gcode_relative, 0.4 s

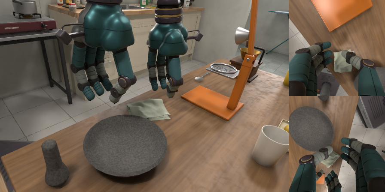R 774 -94 128, -1 2 -100, -81 59 2, 31, tips 0 -31 232, 37 29 235, 0 29 235, -37 29 235. L 975 46 79, 12 2 -99, 26 -97 1, 37, tips 0 33 231, 37 -34 234, 0 -32 234, -37 -32 234. Camera 863 -561 399, 4 86 -52, 100 -1 7

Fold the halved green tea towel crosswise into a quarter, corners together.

T1 G91 G1 X-1.4 Y-2.2 Z0.9 A0.0 B0.0 C0.0 S31.7
T2 G91 G1 X-13.6 Y-10.1 Z-5.7 A5.3 B1.5 C-6.4 S41.4
T2 M100 (thumb) 0.0 1.2 0.5
T2 M100 (index) 0.0 1.8 0.5
T2 M100 (middle) 0.0 -1.3 0.1
